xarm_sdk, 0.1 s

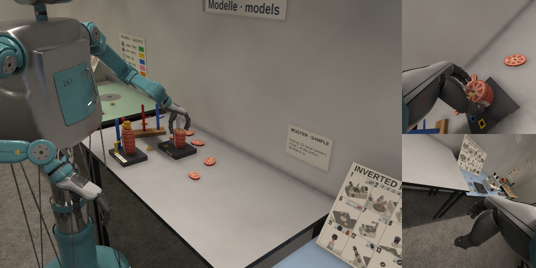R 367 -370 151, 1 0 -100, 100 0 1, 65, tips 15 7 125, 21 87 126, 4 87 125. L 394 346 121, 1 -1 -100, -66 -75 0, 65, tips 16 -6 124, 21 -86 125, 4 -86 126. Base. Camera 851 -1048 750, -22 89 -41, 97 25 0
right.set_servo_cartesian([366.9, -370.0, 151.2, 179.3, -0.1, 90.1])
right.set_gripper_position(580)
right.move_thumb(15.1, 6.7, 124.8)
right.move_index(21.0, 87.2, 125.6)
right.move_middle(4.2, 87.2, 125.3)
left.set_servo_cartesian([393.7, 345.9, 120.8, 179.9, -0.8, -41.6])
left.set_gripper_position(575)
left.move_thumb(15.8, -5.8, 124.5)
left.move_index(21.1, -85.5, 125.1)
left.move_middle(3.8, -86.0, 125.8)
base.move(0.0, 0.0, 0.0)

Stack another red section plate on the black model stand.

right.set_gripper_position(579)
right.move_thumb(15.2, 7.3, 124.8)
right.move_index(21.0, 86.5, 125.7)
right.move_middle(4.1, 87.0, 125.3)
left.set_servo_cartesian([393.8, 346.0, 120.9, 179.9, -0.8, -41.6])
left.set_gripper_position(612)
left.move_thumb(14.8, -4.7, 124.5)
left.move_index(21.1, -88.4, 125.0)
left.move_middle(3.8, -89.0, 125.7)
